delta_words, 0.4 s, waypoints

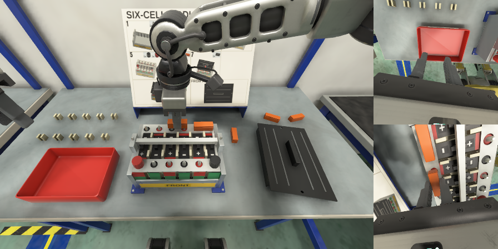R -25 297 274, 0 100 0, 1 0 -100, 17. L -342 214 201, 0 100 0, 99 0 -17, 36. Base. Head 0 49. Camera 431, 0 75 66, 100 0 0

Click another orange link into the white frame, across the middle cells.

R down 11 close 17
